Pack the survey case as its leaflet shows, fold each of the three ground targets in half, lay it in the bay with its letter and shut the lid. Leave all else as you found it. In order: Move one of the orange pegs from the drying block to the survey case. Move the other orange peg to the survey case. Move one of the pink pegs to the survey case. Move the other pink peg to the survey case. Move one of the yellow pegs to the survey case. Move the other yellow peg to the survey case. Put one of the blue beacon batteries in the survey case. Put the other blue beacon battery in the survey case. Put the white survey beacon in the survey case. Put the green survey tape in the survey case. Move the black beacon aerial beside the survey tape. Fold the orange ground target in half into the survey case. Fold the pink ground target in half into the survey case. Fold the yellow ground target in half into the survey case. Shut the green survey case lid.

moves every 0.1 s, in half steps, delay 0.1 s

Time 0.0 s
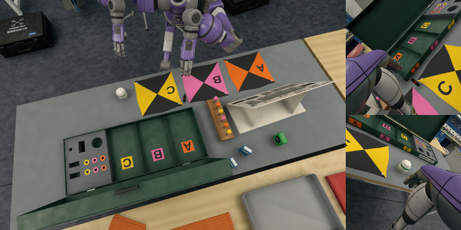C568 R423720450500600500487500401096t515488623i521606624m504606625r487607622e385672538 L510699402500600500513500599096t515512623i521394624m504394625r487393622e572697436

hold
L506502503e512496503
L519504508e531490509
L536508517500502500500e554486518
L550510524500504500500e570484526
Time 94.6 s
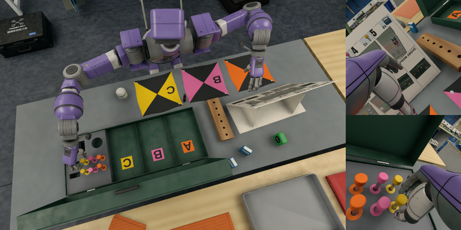C568 R380734287505600497465499406036t514522624i524573625m506573625r490542561e374696385 L595717387500600500493500600096t515512623i521394624m504394625r487393622e607692481

Rm501500500r500499504
hold
hold
R500486500t500494500i500506500m500506500
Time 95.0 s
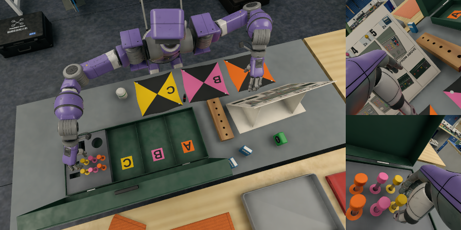C568 R380734287505600497465499406037t515521624i524573625m507573625r490540566e374696385 L595717387500600500493500600096t515512623i521394624m504394625r487393622e607692481

R498470500t500489500i500511500m500511500 L500500502
R498448500t500487500i500513500m500513500 L500500504
R504432502e506480490 L500500506e496500504
R526426507500494502500e508476492 L502500506e496504506
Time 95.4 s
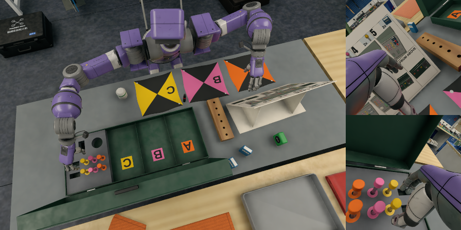C568 R380726287505600497465499406061t515509624i524585625m507585625r490540566e375695385 L595717387500600500493500600096t515512623i521394624m504394625r487393622e606692481

R553432514500488502500 L502500506
R579456523502484504500 L502500506
R593480527502480504500 L502500508
R601492528502478502500 L502500508
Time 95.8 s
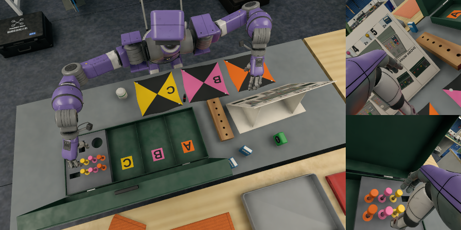C568 R395714291502600498476498403066t515507624i524587625m507587625r490540566e376691383 L595717389500600500493500600096t515512623i521394624m504394625r487393622e605693483

R601494530502478502500 L500500506
R605494530502478502500 L500500506
R605494530502478502500 L502500508
R605492528504480500500 L502500508
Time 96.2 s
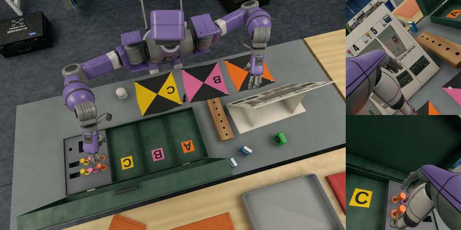C568 R414713297501600499490499401066t515507624i524587625m507587625r490540566e376691382 L595717390500600500493500600096t515512623i521394624m504394625r487393622e605693484

R603492526504480500500e519482473 L502500506
R603496524504478496500e521480473 L502502506e496500506
R605500524504476492500e523484471 L502500506
R605504524504478492500e525490469 L500500508
